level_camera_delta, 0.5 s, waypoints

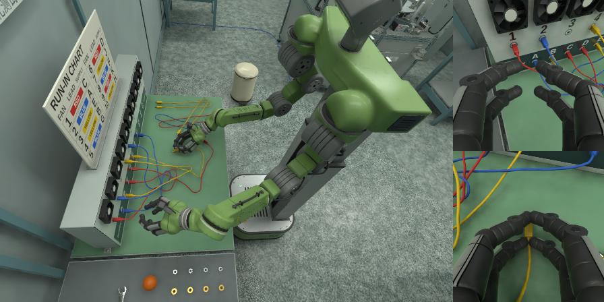R -131 914 625, -76 55 -36, -43 0 90, 0, tips 18 -2 147, 18 8 147, -18 8 146, -18 -8 146. L -163 723 232, -79 56 23, 28 0 96, 15, tips 18 16 147, 18 -15 146, -18 -16 146, -18 16 146. Base. Camera 941, 9 82 56, 99 -11 0

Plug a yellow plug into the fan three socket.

R500440470501505499500t500534474i500452460m500456465r500543466 L500500500500500500499t500500500m500500500r500500500 B500500500
